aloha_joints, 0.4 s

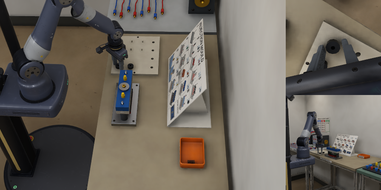R joints -30 40 100 0 40 -16, 408 204 33, 0 0 -100, -73 69 0, 38. Torso joints 538. Base. Camera 698 -1220 1523, -8 64 -77, 100 8 -4
[-0.530, 0.691, 1.750, -0.002, 0.699, -0.282, 0.34, 0.538, 0.000, 0.000, 0.000]

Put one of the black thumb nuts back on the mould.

[-0.530, 0.698, 1.752, -0.003, 0.690, -0.281, 0.20, 0.539, 0.000, 0.000, 0.000]
